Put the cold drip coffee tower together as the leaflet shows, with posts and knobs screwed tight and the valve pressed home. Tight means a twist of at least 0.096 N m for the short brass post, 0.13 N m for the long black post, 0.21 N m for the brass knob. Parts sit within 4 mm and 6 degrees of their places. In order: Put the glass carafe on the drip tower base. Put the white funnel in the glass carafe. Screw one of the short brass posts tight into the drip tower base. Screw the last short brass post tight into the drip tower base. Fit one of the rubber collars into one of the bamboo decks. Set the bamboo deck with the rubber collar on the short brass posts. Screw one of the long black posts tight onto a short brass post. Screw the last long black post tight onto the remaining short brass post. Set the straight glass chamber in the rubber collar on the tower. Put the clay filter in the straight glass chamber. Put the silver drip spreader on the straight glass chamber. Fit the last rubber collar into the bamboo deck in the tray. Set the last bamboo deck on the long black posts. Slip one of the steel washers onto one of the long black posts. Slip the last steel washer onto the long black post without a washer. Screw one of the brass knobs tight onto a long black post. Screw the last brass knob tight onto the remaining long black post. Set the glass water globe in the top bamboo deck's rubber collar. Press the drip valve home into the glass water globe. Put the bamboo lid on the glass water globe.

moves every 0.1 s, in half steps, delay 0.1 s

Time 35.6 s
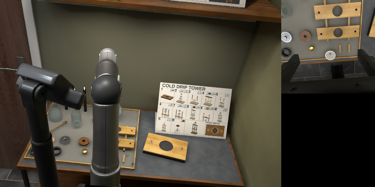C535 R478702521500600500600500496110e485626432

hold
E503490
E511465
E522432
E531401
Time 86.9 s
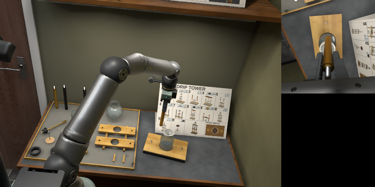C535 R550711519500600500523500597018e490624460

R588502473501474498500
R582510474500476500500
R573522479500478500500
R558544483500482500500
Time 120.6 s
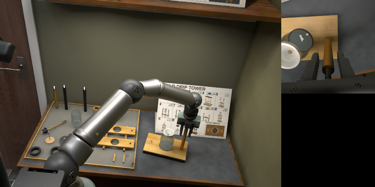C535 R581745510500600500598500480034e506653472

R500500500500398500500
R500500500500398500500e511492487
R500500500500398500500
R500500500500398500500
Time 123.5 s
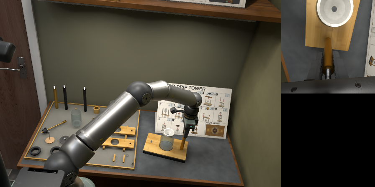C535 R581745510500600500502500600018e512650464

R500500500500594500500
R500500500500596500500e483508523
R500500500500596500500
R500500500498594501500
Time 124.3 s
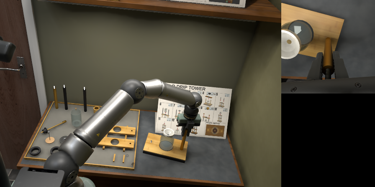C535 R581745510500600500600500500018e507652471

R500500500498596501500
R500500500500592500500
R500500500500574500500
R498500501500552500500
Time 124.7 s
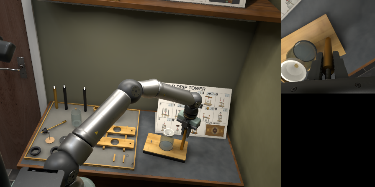C535 R581745510500600500575500434018e504655475

R500500500501528502500
R500500500501510502500
hold
hold
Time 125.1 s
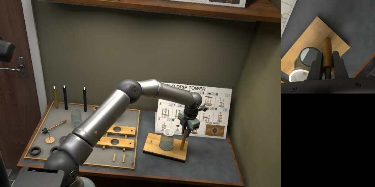C535 R581745510499600500556500417018e503656476

R498500501500520500500
R498500501500542500500
R498500501501566502500e491512513
R498500501501586502500
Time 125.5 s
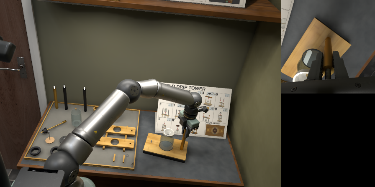C535 R581745510500600500542500409018e503656476

R498500501500594500500
R498500501500596500500
R498500501500596500500
R500500500500594500500
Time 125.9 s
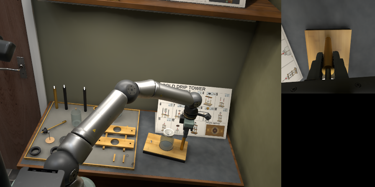C535 R581745510500600500474500403018e500659479

R500500500500594500500e490518511
R500500500500596500500
R498500501500596500500
R498500501500594500500
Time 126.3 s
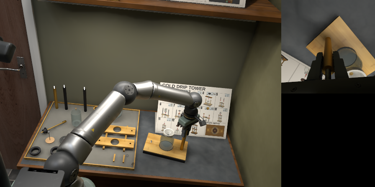C535 R581745510500600501422500437018e499662481

R500500500500596500500e492516510
R500500500500596500500
R500502500498594501500
R500502500500592500500
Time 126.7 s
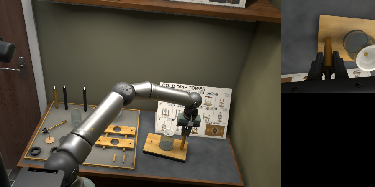C535 R581745510500600501400500506018e497665483

R498502501500576500500
R500502500501554502500e498512507
R500502500501528502500
hold
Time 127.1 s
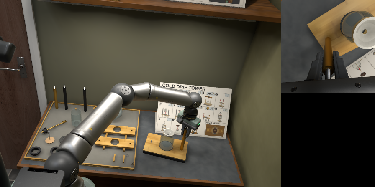C535 R581745510500600501425500566018e496667484

R500500500500502500500
hold
hold
R500500500500500500516
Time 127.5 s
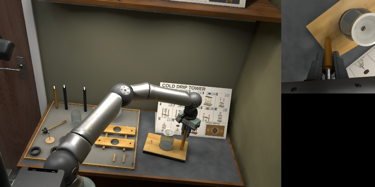C535 R581745510501600501428500569018e496668485

hold
hold
hold
R500500500500496500500
R500500500500478500500
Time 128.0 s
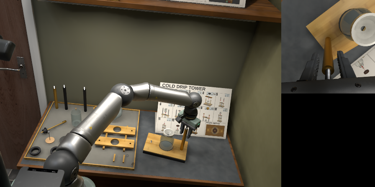C535 R581745510501600501428500569034e496668485

R500500500500454500500
R500500500500428500500
R500500500500408500500
R500500500500402500500e506490492
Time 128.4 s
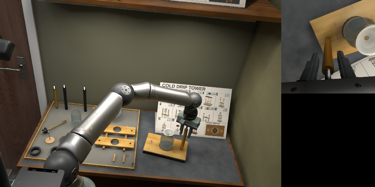C535 R581746510500600501409500541034e497666484

R500500500500400500500
R500500500500398500500
R500498500500398500500
R499500498500398500500e506490492
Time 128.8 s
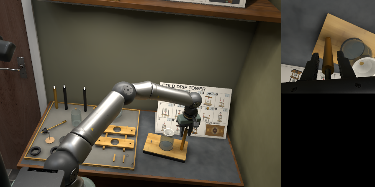C535 R581745510500600501406500466034e498663482

R500498500500398500500
R500500500500398500500
R500500500500398500500
R500500500500400500500
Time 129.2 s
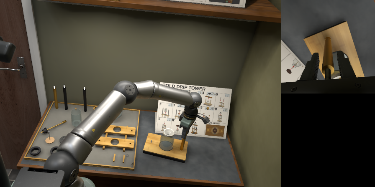C535 R581745510500600500457500410034e500660480

R500500500500398500500e508490490
R500500500500398500500
R500500500500398500500
R500500500500398500500
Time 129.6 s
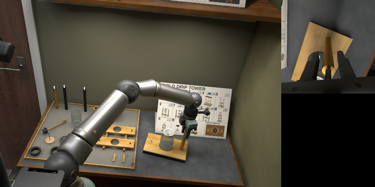C535 R581746510499600500523500403034e502657477

R500500500500398500500
R500500500500398500500e510490489
R500500500500398500500
R500502500500398500500
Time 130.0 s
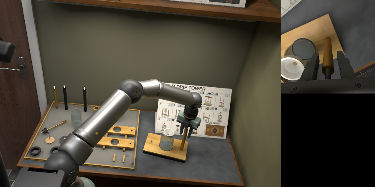C535 R581745510499600500590500456034e505655474

R499500498500398500500
R500498500500398500500
R498500501500400500500
R500500500502400499500e511492485
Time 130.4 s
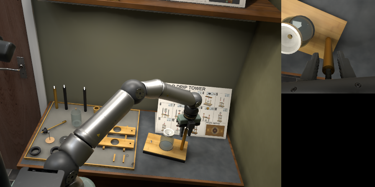C535 R581746510500600500597500523034e508652470

R500500500502398499500
R500500500500398500500
R500500500500398500500
R500500500500398500500
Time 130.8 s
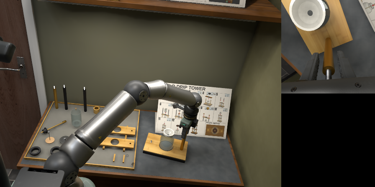C535 R581746510500600500545500589034e511650466

R500500500500402500500
R500500500502420499500
R500500500502444499500e505496495
R500498500500470500500
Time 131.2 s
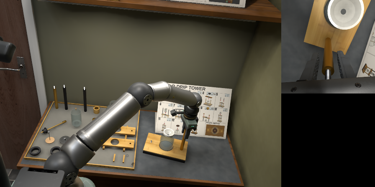C535 R581746510500600500476500597034e514649462

hold
hold
R500500500500500500495
hold
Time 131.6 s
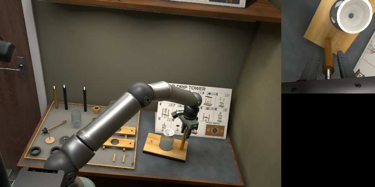C535 R581745510500600500463500593034e514649462

R500500500500502500495
hold
R500500500500500500495
hold
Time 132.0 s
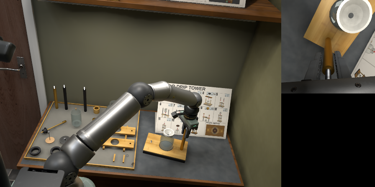C535 R581745510500600500464500593024e514649462

R500500500500500500495
hold
R500500500500500500495
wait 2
R500500500500518500500
R500500500500538500500
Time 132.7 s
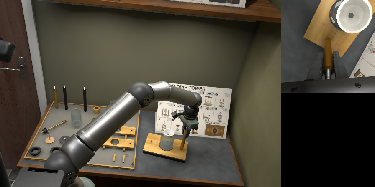C535 R581745510500600500465500594018e514649462

R500500500500560500500
R500502500500576500500
R500502500500584500500
R500502500500584500500
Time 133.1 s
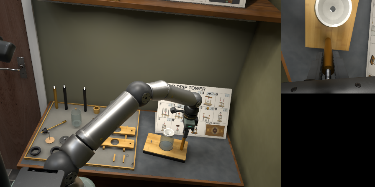C535 R581745510500600500514500599018e512650464

R500502500500584500500
R500502500500586500500
R500502500500586500500e485510521
R499502498500584500500
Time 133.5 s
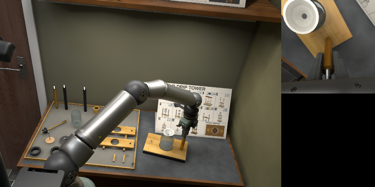C535 R581745510500600500571500570018e510650467

R499502498498584501500
R499502498498582501500
R499502498498566501500
R499502498500548500500
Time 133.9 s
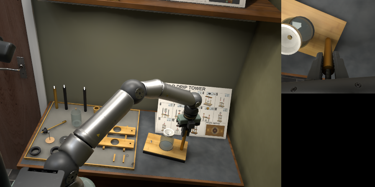C535 R581746510500600500599500516018e507652471

R499502498500526500500
hold
hold
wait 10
R500502500498518501500
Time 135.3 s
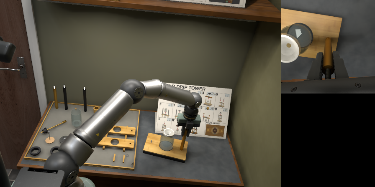C535 R581746510500600500600500500018e506653471

R500502500498538501500
R498502501500560500500
R498502501500578500500e488510516
R500500500501584502504
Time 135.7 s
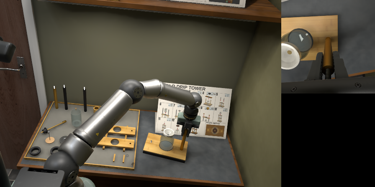C535 R581746510500600500596500473018e505654473

R501500502501586502500
R500502500500586500500
R500502500500586500500
R500500500500586500500e488514516
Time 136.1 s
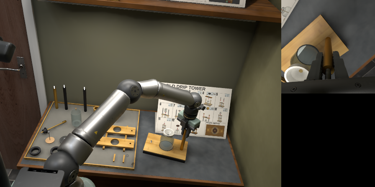C535 R581746510500600500561500421018e503656476

R500500500500586500500
R500500500500584500500
R500500500500582500500
R500500500500568500500
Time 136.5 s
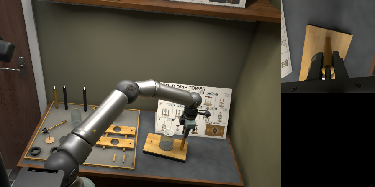C535 R581746510499600500501500400018e501659478

R500500500500548500500
R500500500500526500500
hold
hold
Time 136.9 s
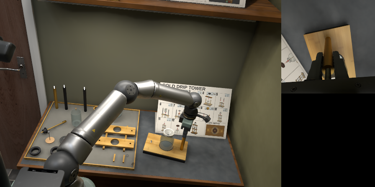C535 R581746510500600500463500407018e500660479

hold
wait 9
R500500500500518500500
R500500500500540500500
R500500500500562500500e492514510
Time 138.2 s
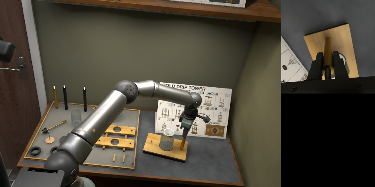C535 R581746510500600500455500411018e500660480

R499502498500578500500
R499502498500584500500
R499502498500584500500
R499502498500586500500
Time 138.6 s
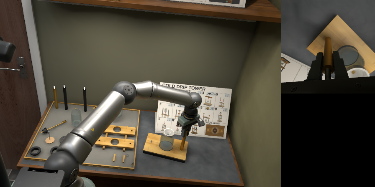C535 R581746510500600501413500450018e498662481

R499502498500586500500
R499502498500584500500e492516510
R498502501501586502500
R498502501500586500500
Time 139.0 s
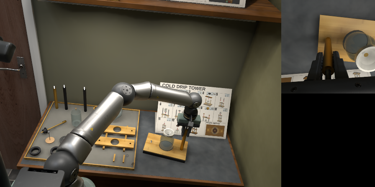C535 R581746510500600501401500513018e497665483

R498502499498582501500
R498502501501568502500
R500502500501548502500
R498502501500526500500
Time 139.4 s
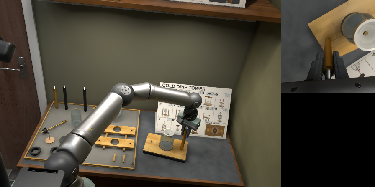C535 R581746510501600501423500563018e496667484

hold
hold
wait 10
R501502502501500502492
hold
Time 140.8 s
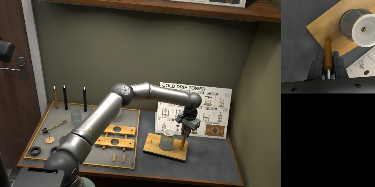C535 R581746510501600501427500569018e496667484

hold
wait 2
R500502500500504500500
R500502500500510500500e497508503
R500502500501518502500
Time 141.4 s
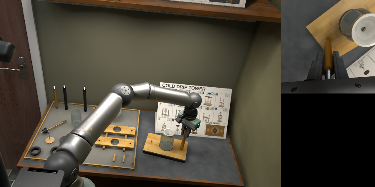C535 R581746510501600500428500569018e496667484

R500502500500522500500
R500502500500524500500
R500500500501524502500
R500500500501522502500
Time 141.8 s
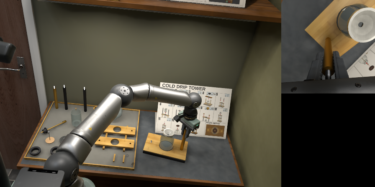C535 R581746510501600500439500579018e496669485

R500500500500522500500
R500500500500520500500
R500500500501514502500
hold
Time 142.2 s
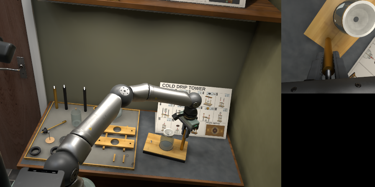C535 R581746510501600500452500588018e496669485

R500500500500504500500
R500500500500502500500
hold
hold
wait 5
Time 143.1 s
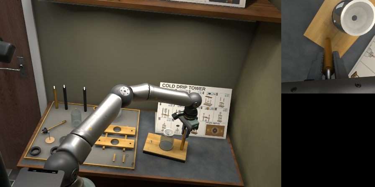C535 R581746510500600500455500589018e496669485

hold
hold
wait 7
R500500500500500500517
hold
